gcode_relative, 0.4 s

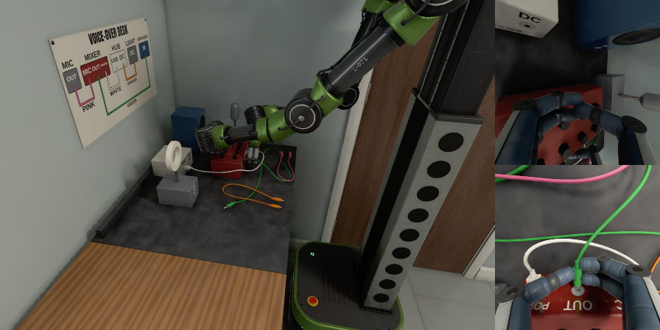R 478 -85 36, 5 0 -100, -8 100 0, 5, tips 0 -12 128, 12 10 130, -12 11 131. L 628 -77 103, 16 -63 -76, -11 -78 62, 0, tips 0 4 128, 12 -3 130, -12 -3 130. Base. Camera 329 951 688, 14 -83 -54, -98 -18 2

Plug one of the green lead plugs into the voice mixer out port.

T1 G91 G1 X4.0 Y-0.3 Z1.9 A0.0 B0.0 C0.0 S0.0
T2 G91 G1 X-0.3 Y-0.3 Z-5.1
